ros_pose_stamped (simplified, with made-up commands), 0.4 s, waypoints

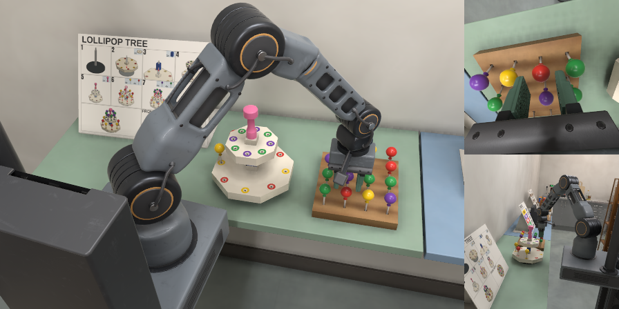R 368 -333 105, -4 0 -100, -10 99 0, 39. Base. Camera -426 -391 894, 68 30 -67, 35 -94 -6
pose: {position: {x: 0.3684, y: -0.3330, z: 0.1046}, orientation: {x: 0.052, y: -0.998, z: -0.001, w: 0.020}}
gripper: {position: 0.0388}
base: {forward: 0.0000, left: 0.0000, turn_left: 0.000}

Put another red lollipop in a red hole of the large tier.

pose: {position: {x: 0.3683, y: -0.3340, z: 0.0817}, orientation: {x: 0.053, y: -0.998, z: 0.001, w: 0.018}}
